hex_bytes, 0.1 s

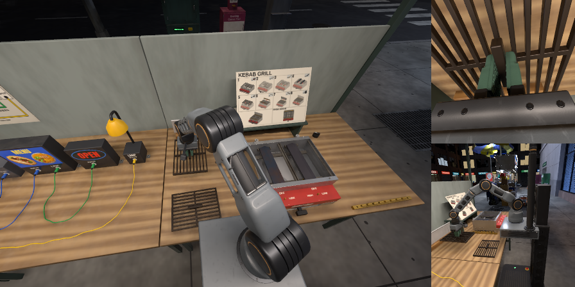R -138 681 511, -1 100 0, -99 0 -12, 12. Base. Head -8 50. Camera 802, 0 77 64, 100 0 0

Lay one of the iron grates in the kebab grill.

868783774800800800FF7800800800800800
